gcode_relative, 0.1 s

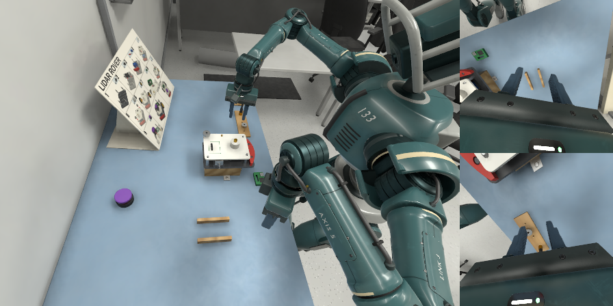R 439 -145 107, 1 0 -100, 100 1 1, 40. L 318 292 200, 0 0 -100, 26 97 0, 54. Base. Camera 436 550 675, 0 -66 -75, -98 -14 12

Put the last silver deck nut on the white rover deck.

T1 G91 G1 X-5.4 Y-8.4 Z-6.0 A0.0 B-0.1 C8.4 S39.9
